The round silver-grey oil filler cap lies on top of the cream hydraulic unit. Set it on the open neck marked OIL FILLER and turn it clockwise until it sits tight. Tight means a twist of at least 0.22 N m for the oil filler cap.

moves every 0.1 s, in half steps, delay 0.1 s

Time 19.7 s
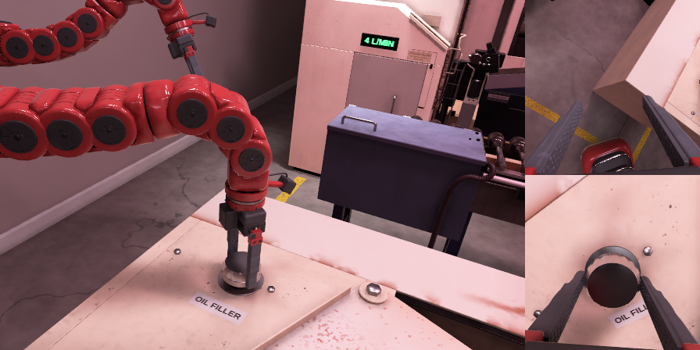C527 R497627399500600500539500408072e447555392 L465582510540589478521468408080e395544517

R496498498500512500490
R496498498500506500490
hold
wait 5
R495500497
hold
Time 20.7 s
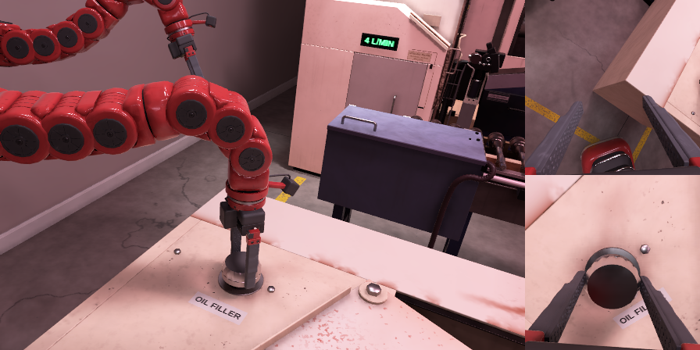C527 R497627399500600500536500407071e447555392 L465582510540589478521468408080e395544517

hold
R495500497500504500514
hold
hold
hold
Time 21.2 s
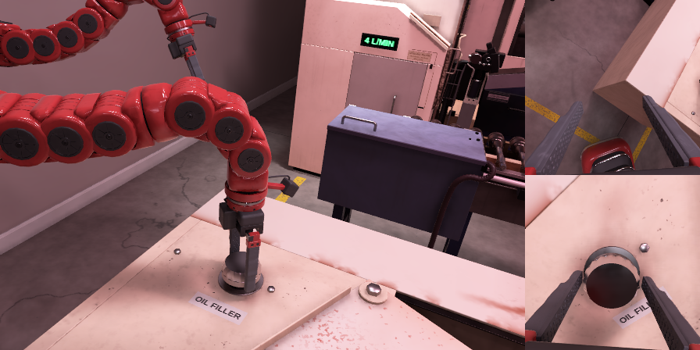C527 R496627398500600500535500406080e447556392 L465582510540589478521468408080e395544517

R497496501e502492501
R497486501504500491500e485508484
R497474501510500483500e464524474
R497460501517500473500e444534469
R499452502523500466500e435540478
